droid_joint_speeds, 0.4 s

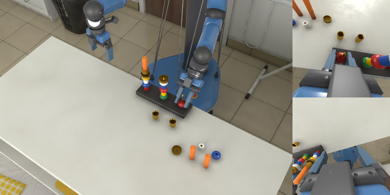R joints -21 48 66 0 -114 21, 639 2 206, 0 0 -100, 0 -100 0, 94. L joints 25 -4 106 14 -59 -20, 539 373 58, 70 9 -71, 12 -99 0, 35. Torso joints 667. Camera 1275 889 1217, -44 -44 -78, -67 74 -4

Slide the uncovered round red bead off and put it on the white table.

[0.00, 0.00, 0.01, 0.00, 0.00, 0.00, 0.00, 0.00, 0.03, 0.25, -0.04, -0.27, 0.08, 0.65, 0.000]
